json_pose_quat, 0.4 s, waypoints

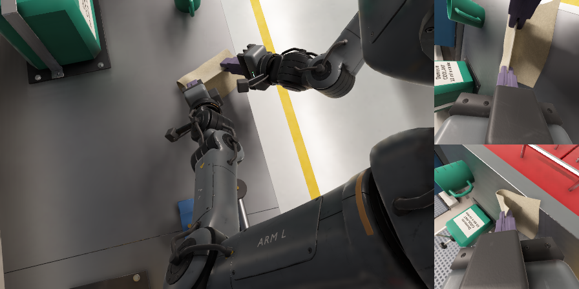R 206 -148 44, 68 -38 -63, -41 51 -76, 2. L 286 -84 44, 25 -73 -63, -42 51 -75, 2. Base. Camera 228 302 875, -1 -28 -96, -100 -4 2
{"right": {"position": [0.206, -0.148, 0.044], "rotation": [0.262, -0.354, 0.829, -0.344], "gripper": 0.002}, "left": {"position": [0.286, -0.084, 0.044], "rotation": [0.019, -0.248, 0.869, -0.428], "gripper": 0.002}, "base": [0.000, 0.000, 0.000]}

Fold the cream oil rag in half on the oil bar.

{"right": {"position": [0.198, -0.139, 0.034], "rotation": [0.272, -0.359, 0.809, -0.378], "gripper": 0.004}, "left": {"position": [0.278, -0.072, 0.034], "rotation": [0.036, -0.239, 0.853, -0.463], "gripper": 0.005}}
